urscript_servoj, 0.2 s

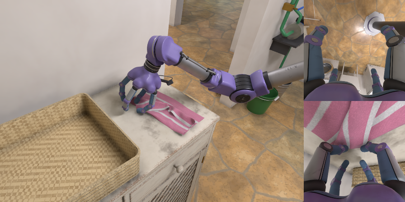R joints 43 22 78 63 -123 -9, 755 -450 1029, 39 -2 -92, 63 74 25, 60, tips 0 -39 179, 39 1 178, 0 40 179, -40 0 179. L joints 24 138 127 -70 103 -98, 328 363 1309, 0 0 -100, 0 -100 0, 195, tips 0 110 179, 110 0 179, 0 -110 179, -110 0 179. Camera 851 246 1632, -19 -74 -64, -98 22 4
servoj([0.7534, 0.3922, 1.3684, 1.0944, -2.1470, -0.1656]) # right
rq_move(177) # right
set_thumb([0.000, -0.039, 0.179]) # right
set_index([0.039, 0.001, 0.178]) # right
set_middle([0.000, 0.040, 0.179]) # right
set_ring([-0.040, 0.000, 0.179]) # right
servoj([0.4218, 2.4117, 2.2210, -1.2140, 1.7913, -1.7121]) # left
rq_move(0) # left
set_thumb([0.000, 0.110, 0.179]) # left
set_index([0.110, 0.000, 0.179]) # left
set_middle([0.000, -0.110, 0.179]) # left
set_ring([-0.110, 0.000, 0.179]) # left

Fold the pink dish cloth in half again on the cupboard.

servoj([0.7520, 0.3927, 1.3634, 1.0961, -2.1437, -0.1678]) # right
set_thumb([0.000, -0.040, 0.179]) # right
set_index([0.041, 0.000, 0.179]) # right
servoj([0.4205, 2.4146, 2.2208, -1.2122, 1.7897, -1.7127]) # left
